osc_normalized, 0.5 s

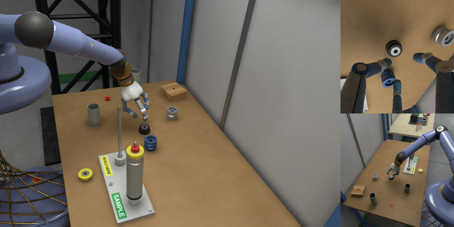R 538 -197 96, 33 -13 -93, 86 -36 36, 55, tips 0 -21 147, 37 22 147, -37 22 147. Base. Camera 212 -1103 791, 37 72 -58, 91 -40 9

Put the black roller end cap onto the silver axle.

[0.022, 0.023, -0.219, -0.011, -0.014, 0.006, 0.22, 0.000, 0.000, 0.000, 0.000, 0.000, 0.000, 0.000, 0.000, 0.000, 0.000, 0.000, 0.000]
